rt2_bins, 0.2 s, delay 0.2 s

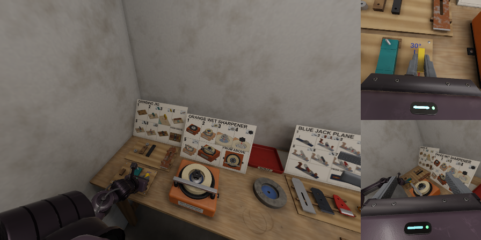R 474 -191 467, 28 94 -19, 92 -32 -24, 110. L 372 416 40, 69 15 -71, 21 -98 0, 13. Base. Camera 128 44 723, 70 42 -58, 51 -86 0

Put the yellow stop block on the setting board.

0 128 128 128 128 128 128 0 128 128 124 128 128 128 254 128 128 128
